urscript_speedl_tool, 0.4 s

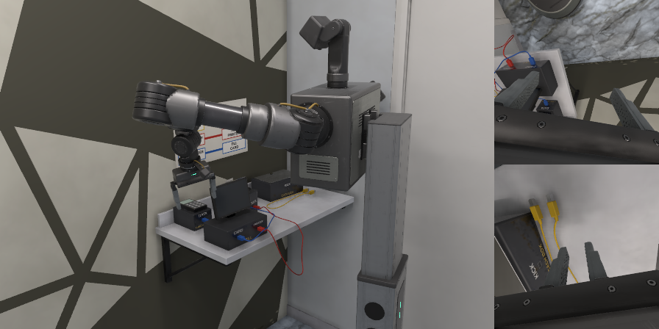R 298 699 2149, -18 97 19, 69 26 -68, 26. L -178 518 1445, 7 97 23, -91 15 -38, 110. Base. Camera 784, -1 27 96, 100 3 0

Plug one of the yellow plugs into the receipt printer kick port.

speedl(in_tool([0.096, -0.056, 0.069, 0.00, 0.00, 0.02]), a=5) # right
rq_move(195) # right
speedl(in_tool([0.000, 0.000, 0.000, 0.00, 0.00, 0.00]), a=5) # left
rq_move(0) # left
set_base([0.000, 0.000, 0.000])
